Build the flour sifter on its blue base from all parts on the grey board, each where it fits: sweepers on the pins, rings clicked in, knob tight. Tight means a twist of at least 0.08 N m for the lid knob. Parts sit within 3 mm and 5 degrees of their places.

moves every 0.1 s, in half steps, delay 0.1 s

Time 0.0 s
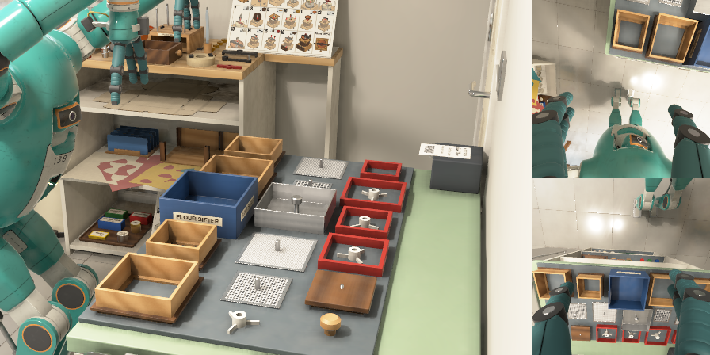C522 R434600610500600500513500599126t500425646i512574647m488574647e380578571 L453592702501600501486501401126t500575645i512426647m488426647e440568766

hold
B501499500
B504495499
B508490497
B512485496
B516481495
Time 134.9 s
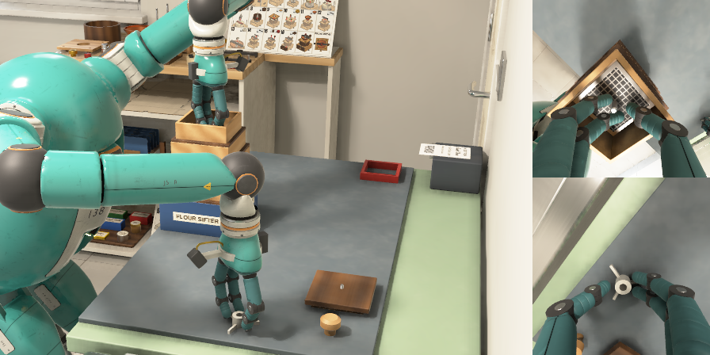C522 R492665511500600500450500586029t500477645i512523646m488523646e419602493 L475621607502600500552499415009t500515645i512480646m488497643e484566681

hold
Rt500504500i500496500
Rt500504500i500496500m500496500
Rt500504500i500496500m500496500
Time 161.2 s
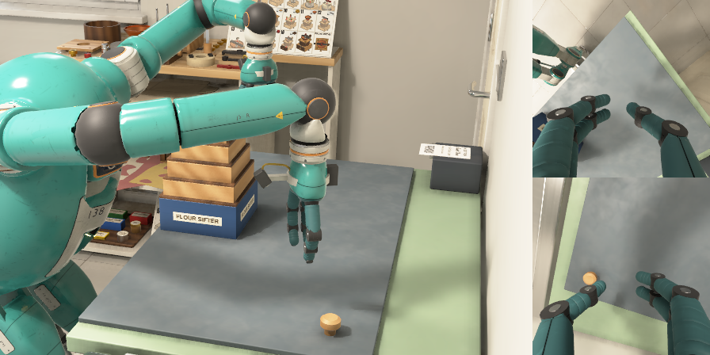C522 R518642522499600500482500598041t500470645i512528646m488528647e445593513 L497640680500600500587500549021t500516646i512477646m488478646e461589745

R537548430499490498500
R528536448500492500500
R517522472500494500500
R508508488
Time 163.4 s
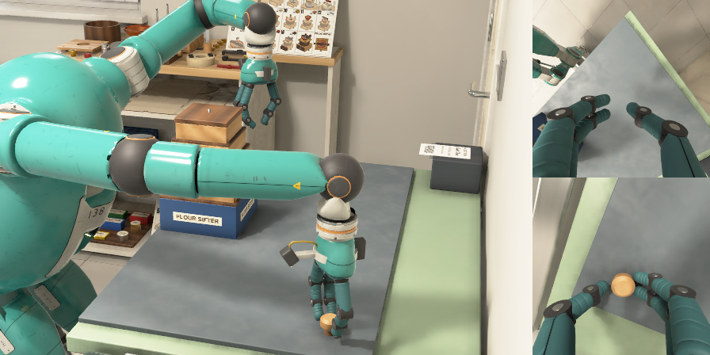C522 R528663506500600500473500596033t500474645i512524646m488524647e454607519 L497640680500600500587500549021t500516646i512477646m488478646e461589745

Rt500505500i500495500m500495500
Rt500499500i500495500m500494500
Rt500503499i500498499m500497499
Rt500508497i500496498m500495498
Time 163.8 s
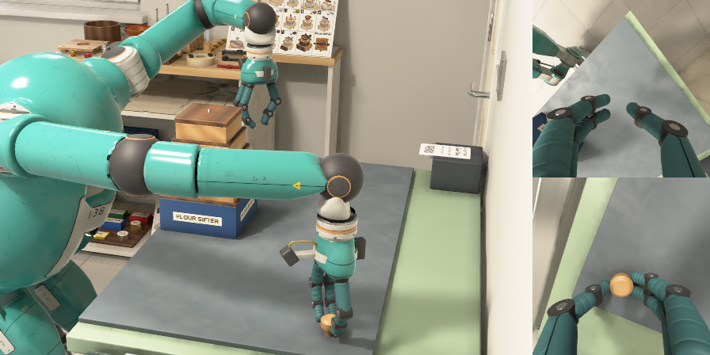C522 R528662506500600500473500596026t500476646i512520647m488519647e454607519 L497640680500600500587500549021t500516646i512477646m488478646e461589745

Rt500513496i500494498m500494497
R499498502m500493497
R496480505i500492498m500492498
R495462511500498500500m500492498e493472496
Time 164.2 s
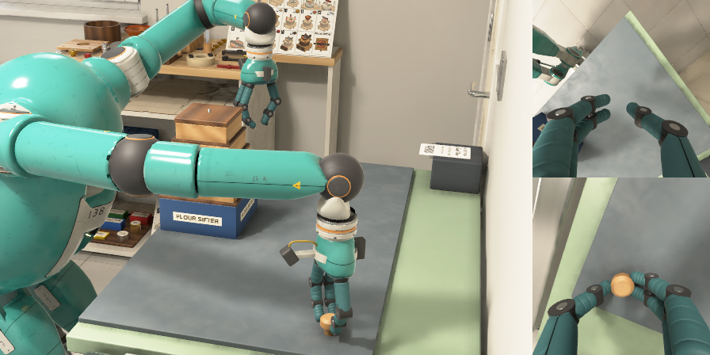C522 R527662507500600500473500596024t500479645i512520647m488520646e454607519 L497640680500600500587500549021t500516646i512477646m488478646e461589745

R490458520500490500500
R485464531500478500500
R477464543500470500500
R472458554500464500500
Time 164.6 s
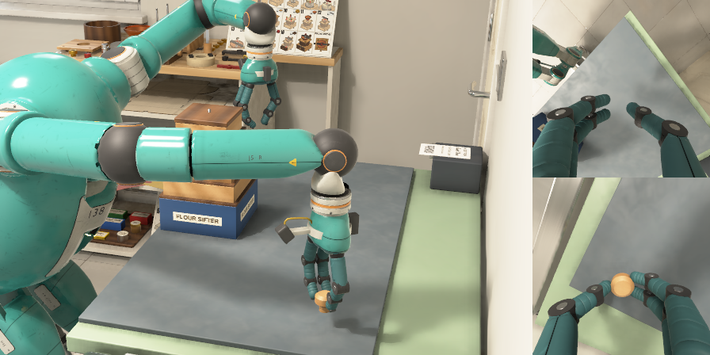C522 R525654512500600500463500593023t500479645i512520647m488519647e451601517 L497640680500600500587500549021t500516646i512477646m488478646e461589745

R469454562500462500500
R469452564502462501500
R468454561501462502500
R468454561502462501500e487468496
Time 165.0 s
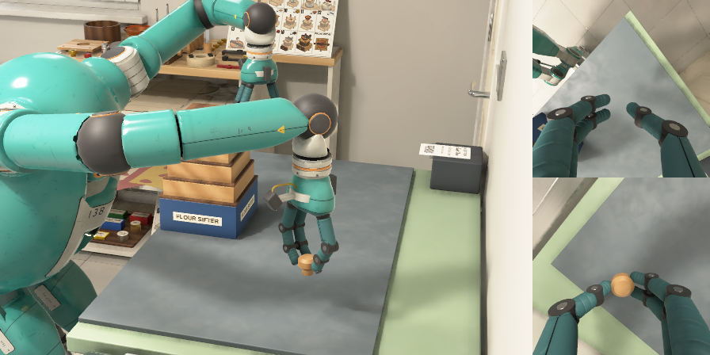C522 R518644524501600500439501579023t500479645i512520647m488519647e445595512 L497640680500600500587500549021t500516646i512477646m488478646e461589745

R469456562502462501500
R469454562500464500500
R469452562499462502500
R468454559501462502500
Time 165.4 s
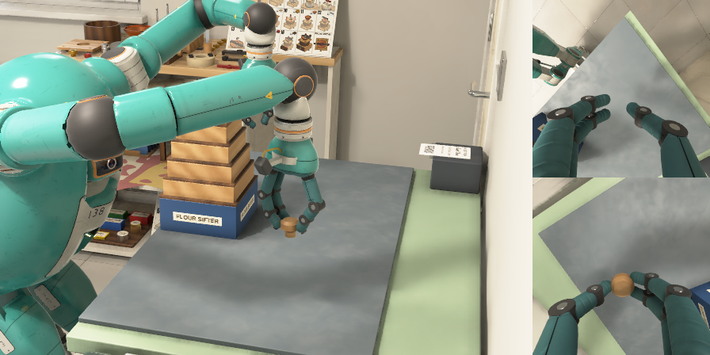C522 R511634538501600499419501559023t500479645i512520647m488518646e441589511 L497640680500600500587500549021t500516646i512477646m488478646e461589745

R468454561502462501500
R468454561500462500500
R469454562499462502500
R469456562501464502500
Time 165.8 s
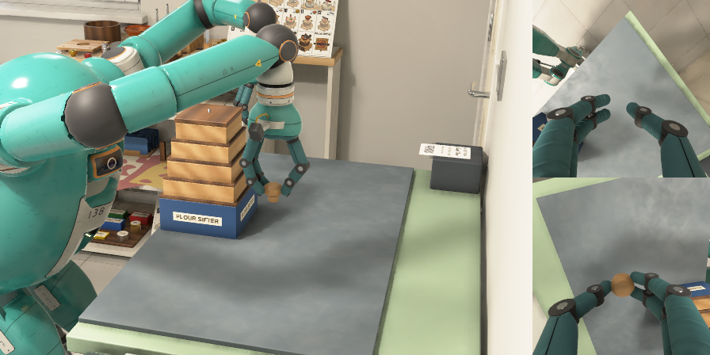C522 R504624551501600499406501533023t500479645i512520647m488518646e441585513 L497640680500600500587500549021t500516646i512477646m488478646e461589745

R469456562502464501500e503474518
R468454561500462500500
R467452563500462500500i500491497m500495498
R469454562502462501500e506468529
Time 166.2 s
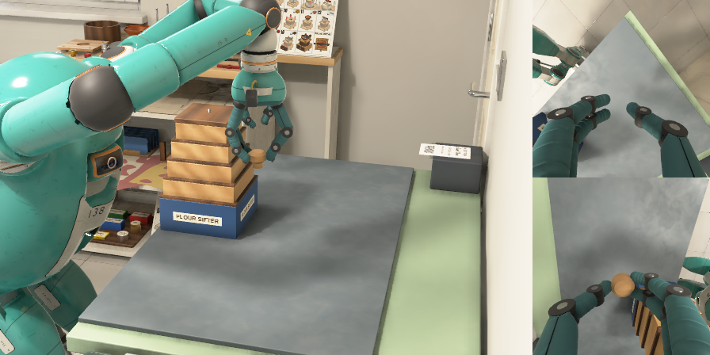C522 R497614564501600499400501506022t500479645i512520647m488518646e442580517 L497640680500600500587500549021t500516646i512477646m488478646e461589745

R469454562501462502500e499458531
R468456559499462502500e501464532
R472462552500462500500
R475472549500464500500
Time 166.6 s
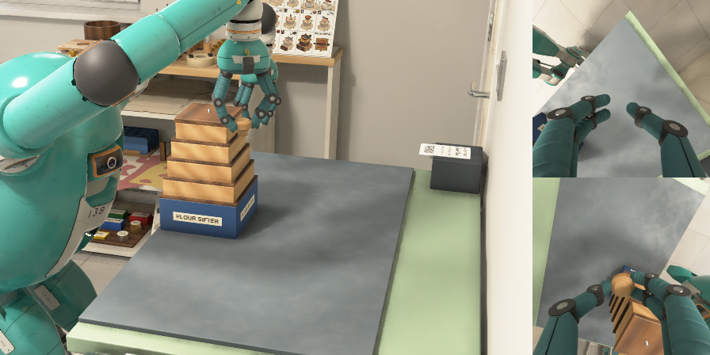C522 R490605577500600499403500478022t500479645i512520647m488518646e443572523 L497640680500600500587500549021t500516646i512477646m488478646e461589745

R471474556500464500500
R465476569502462501500
R464482573502462501500e512484537
R465492569500462500500e512486537
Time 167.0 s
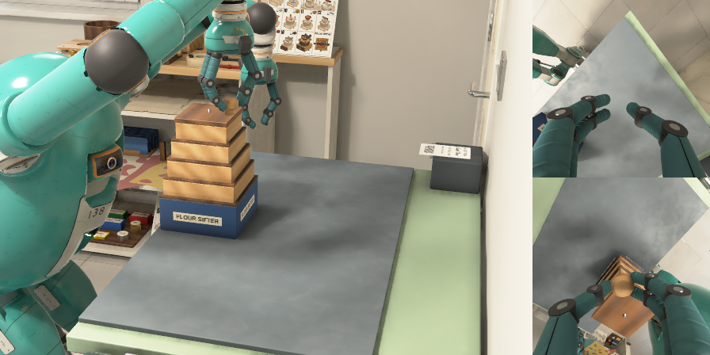C522 R483599590500600500413500451023t500479645i512520647m488519646e445570530 L497640680500600500587500549021t500516646i512477646m488478646e461589745

R467498563500464500500e515490536
R470500560502464501500e515494534
R474506555502466501500
R476510547500472500500
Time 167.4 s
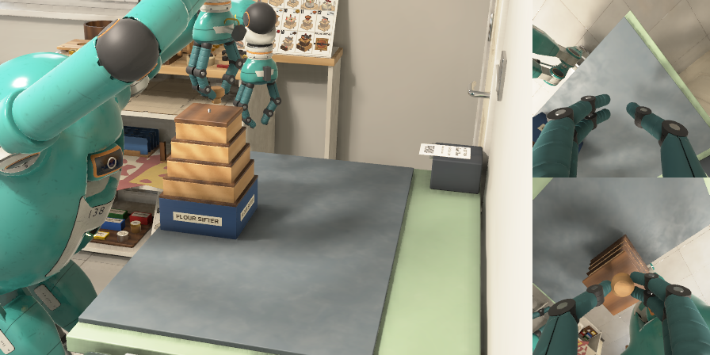C522 R476599603500600500429500430023t500479645i512520647m488519646e448567537 L497640680500600500587500549021t500516646i512477646m488478646e461589745

R485508531500482500500
R494506515502490501500
R498504506
R499502502
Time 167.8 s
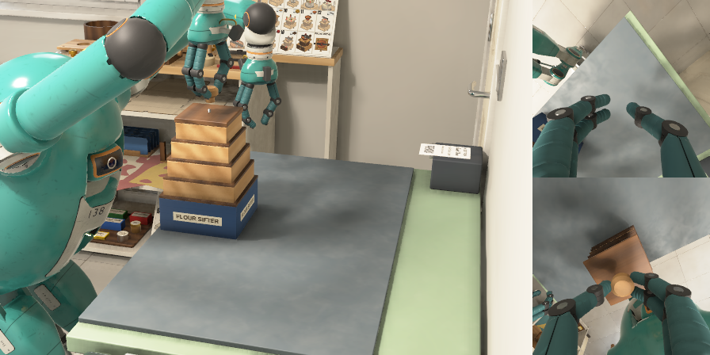C522 R473601609500600500438500421023t500479645i512520647m488519646e451568541 L497640680500600500587500549021t500516646i512477646m488478646e461589745

hold
hold
hold
R498512499498500501500
R498522501497500503500
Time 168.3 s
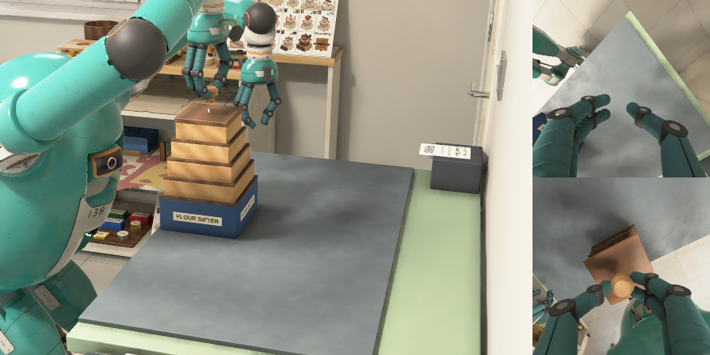C522 R473601609500600500438500422023t500479645i512520647m488519646e451568541 L497640680500600500587500549021t500516646i512477646m488478646e461589745

R499520502
R500512500
R500510500
R500510500
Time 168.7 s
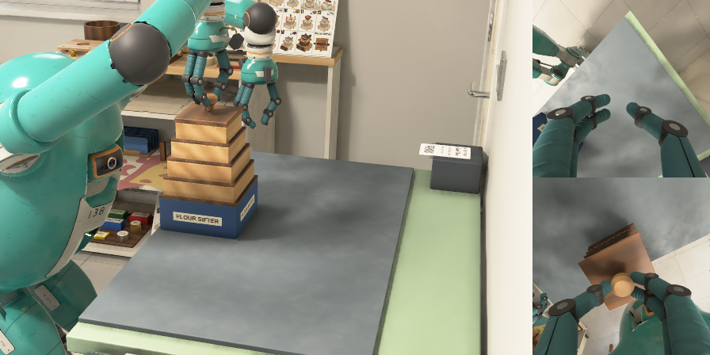C522 R473605609499600499438498422023t500479645i512520647m488519646e452570541 L497640680500600500587500549021t500516646i512477646m488478646e461589745

hold
hold
R500504500500516500500e494490500
R500504500500536500500i500490497m500492498
R501504498500566500500
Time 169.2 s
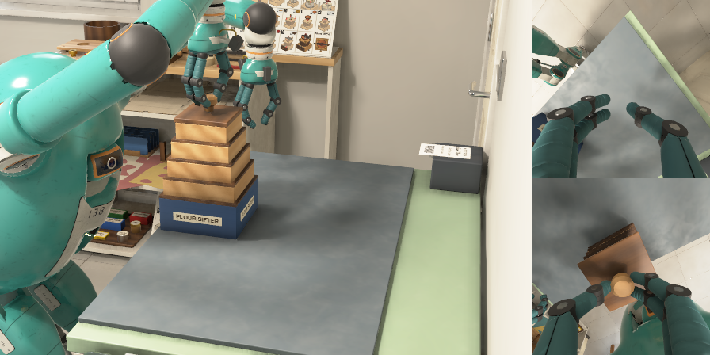C522 R473605609499600499435498424023t500479645i512520646m488519646e451569541 L497640680500600500587500549021t500516646i512477646m488478646e461589745

R502504499499592502500e482476499
R502504499499604502500
R501504498500606500500e477472500
R501504498500608500500
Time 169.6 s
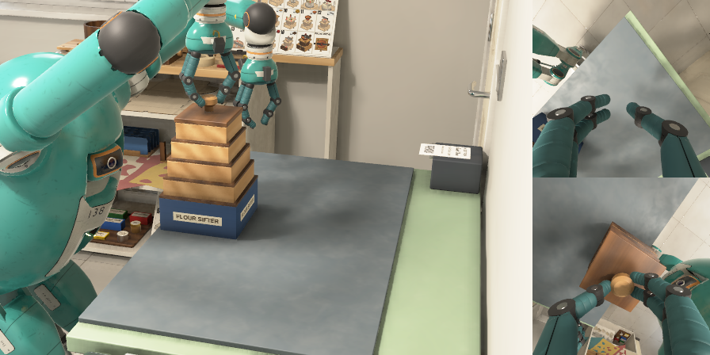C522 R473605609498600500403498474023t500479645i512520646m488519646e448565541 L496640680500600500587500549021t500516646i512477646m488478646e461589745

R501504498500608500500e475472501
R501504498500608500500e483480501
R501502498500608500500e494494498
R501504498499608502500e501502496
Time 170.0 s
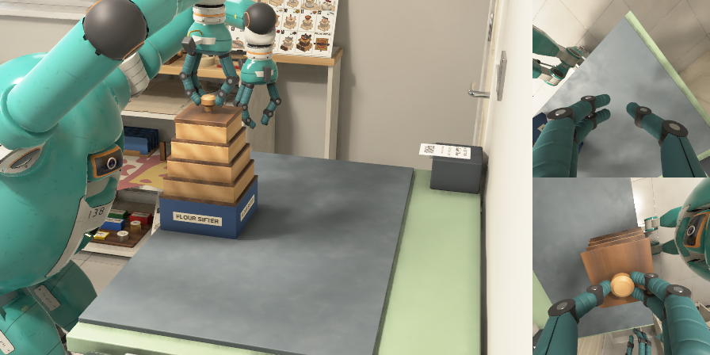C522 R473605609499600501414499550023t500479645i512520646m488519646e443559541 L496640680500600500587500549021t500516646i512477646m488478646e461589745

R501504498499606502500e501504496
R499504498500606500500
R499504498500608500500e499502496
R498504499500608500500
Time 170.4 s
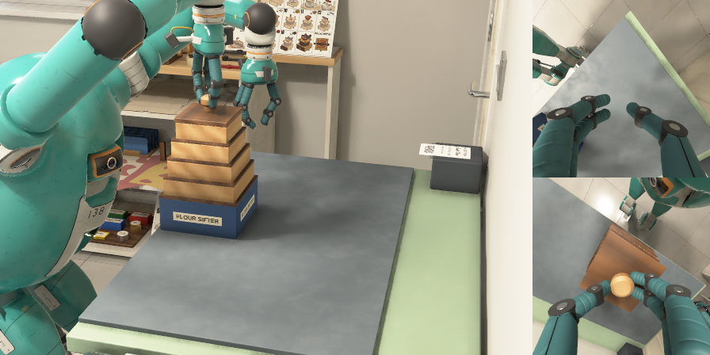C522 R473605609500600501474499597023t500479645i512520646m488519646e443559540 L497640680500600500587500549021t500516646i512477646m488478646e461589745

R498504499499606502500e500500500
R498504499499608502500e507508498
R500504500500608500500
R498504499500606500500e500500500
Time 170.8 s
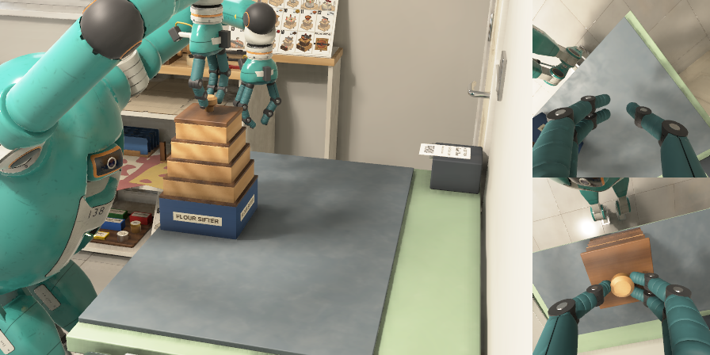C522 R472605609500600501550499586023t500479645i512520646m488519646e443559540 L497640680500600500587500549021t500516646i512477646m488478646e461589745

R498504499500608500500e502504499
R500504500500608500500e501500502
R500502500500606500500e501500502
R499504502500608500500e501498504
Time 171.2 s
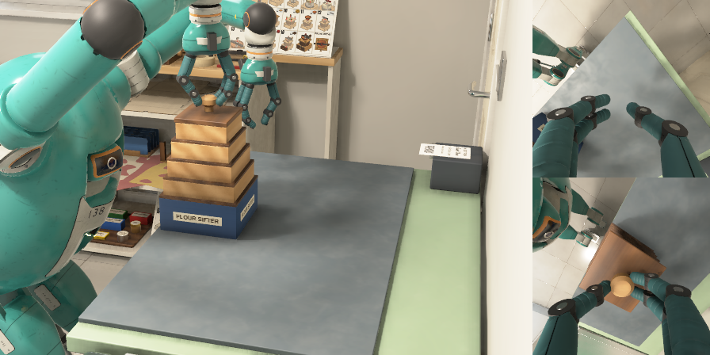C522 R472605609502600500597498526023t500479645i512520646m488519646e443559540 L497640680500600500587500549021t500516646i512477646m488478646e461589745

R500504500499606502500e501500504
R500502500499606502500e503502503
R500502500500606500500t500511496m500493498
R500504500500608500500e501500502
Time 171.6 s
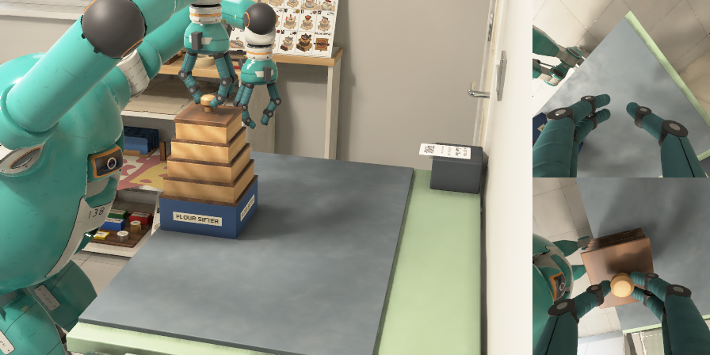C522 R472605609501600499587499450023t500479645i512520646m488519646e443559541 L497640680500600500587500549021t500516646i512477646m488478646e461589745

R500504500500608500500
R502502501500606500500
R502502501500598500500
R500502500500562500500
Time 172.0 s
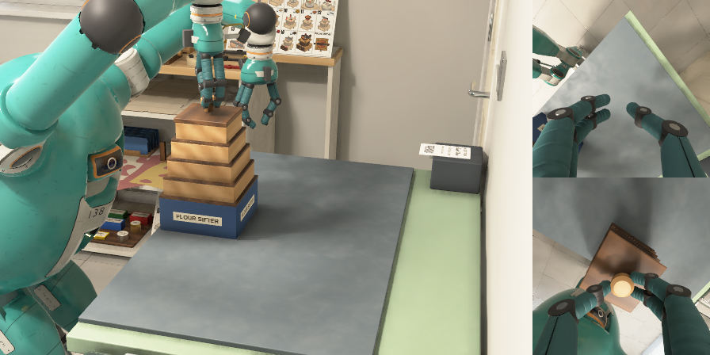C522 R472606609500600498525498403023t500479645i512520646m488519646e441557542 L497640680500600500587500549021t500516646i512477646m488478646e461589745

hold
hold
R500502500500500500500
hold
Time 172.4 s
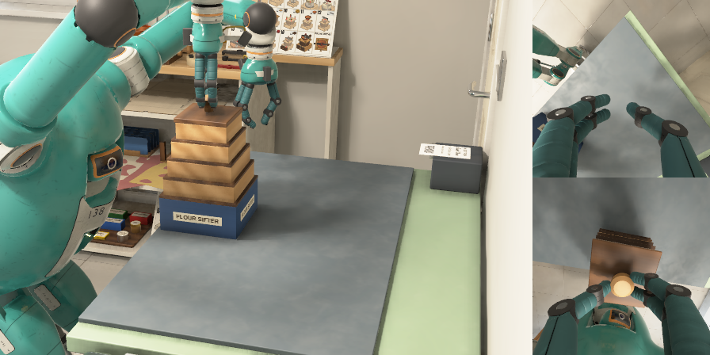C522 R472606609500600498497498400023t500479645i512520646m488519646e440555543 L497640680500600500587500549021t500516646i512477646m488478646e461589745

Rt500508498i500492498m500495499
R500502500500496500500t500503499i500497499m500498499
R500502500500492500500t500499500i500501500m500501500
R500502500500486500500t500498500i500502500m500502500
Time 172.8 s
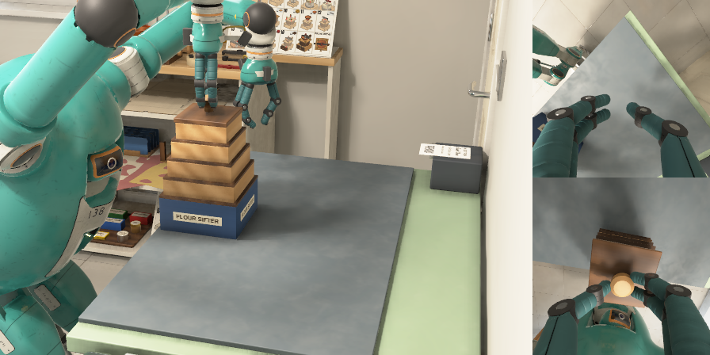C522 R472606609500600498498498400024t500478645i512520646m488520646e440555543 L497640680500600500587500549021t500516646i512477646m488478646e461589745

R500500500500476500500t500497500i500503500m500503500
R500498500500444500500t500497500i500504500m500504500
R500500500500410500500i500503500m500503500
R500500500500394500500m500503500e519524491
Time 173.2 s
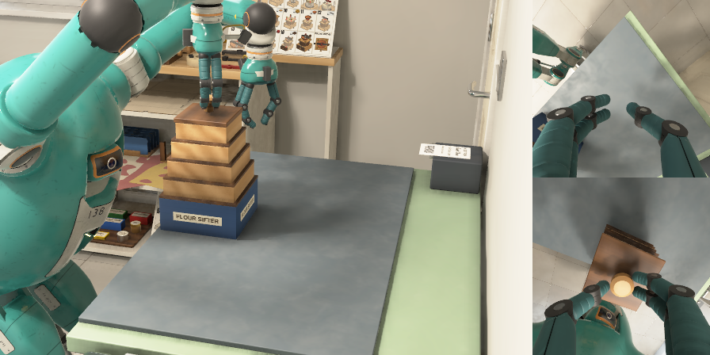C522 R472605609500600498528498404032t500475645i512524646m488523646e442557542 L497640680500600500587500549021t500516646i512477646m488478646e461589745

R500500500500392500500t500499500i500501500
R500500500500392500500t500499500i500501500
R500502500500392500500m500501500
R501500498500392500500e520528495
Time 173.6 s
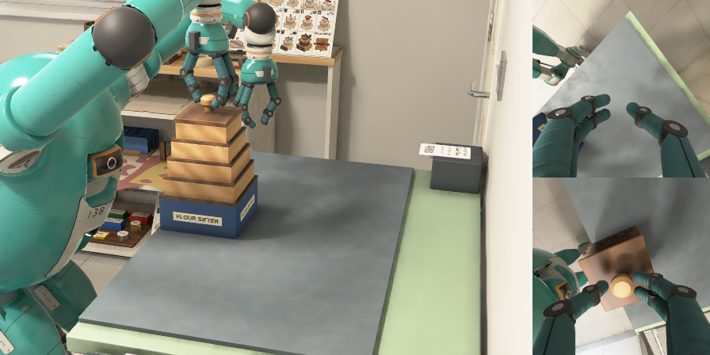C522 R472606609501600499589499454035t500474645i512525647m488525647e447563540 L497640680500600500587500549021t500516646i512477646m488478646e461589745

R501500498500390500500
R500500500500390500500
R500500500500392500500e511516499
R501500498500394500500e503506497
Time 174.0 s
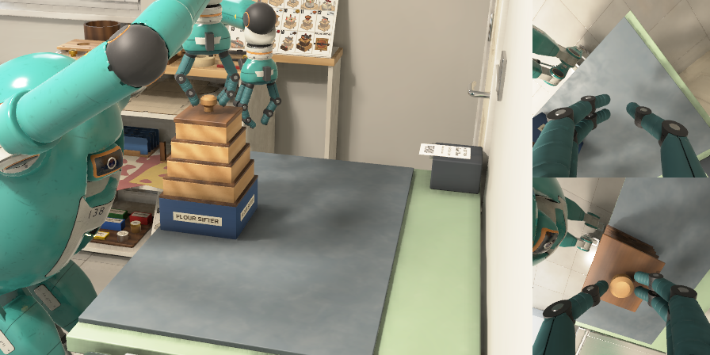C522 R472606609501600500595499532035t500473645i512526647m488526647e451570540 L497640680500600500587500549021t500516646i512477646m488478646e461589745

R499500498500392500500e497498497 L500500500
R500502500500390500500e499500498
R502500501500392500500e500500500
R502500501500392500500e504504501
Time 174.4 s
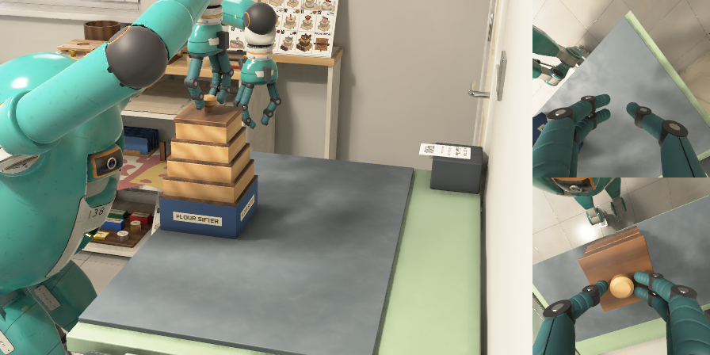C522 R472606609500600501543499590035t500473645i512526647m488526647e451570539 L497640680500600500587500549021t500516646i512477646m488478646e461589745

R501500498500392500500e502502501
R500500500501392498500e498498499
R500500500501392498500e501500502
R500500500500392500500e501498504
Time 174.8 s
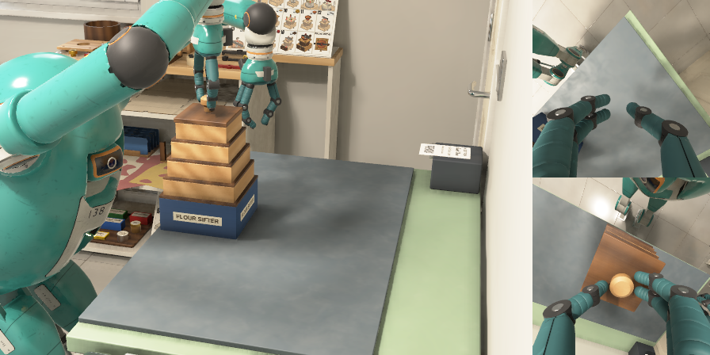C522 R472606609500600501466498594035t500473645i512526647m488526647e451570539 L497640680500600500587500549021t500516646i512477646m488478646e461589745

R502500501500392500500e501498504
R502500501500392500500e501498504
R499500502500392500500e499496504
R499500502500392500500e501498504
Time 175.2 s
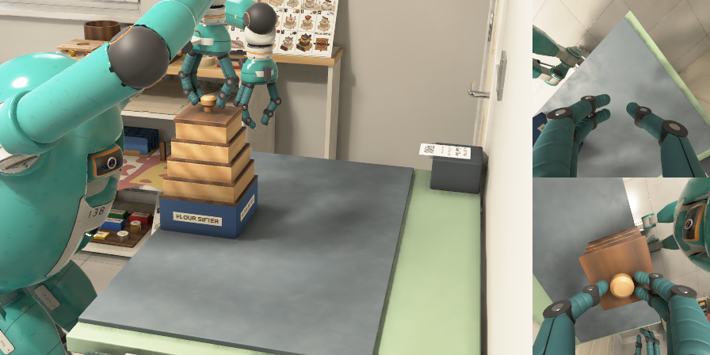C522 R473606609498600501409498541035t500473645i512526647m488526647e452570540 L497640680500600500587500549021t500516646i512477646m488478646e461589745

R500500500500392500500e499496504
R500500500500392500500e501500502
R500500500501400498500e499498502
R499500502501434498500
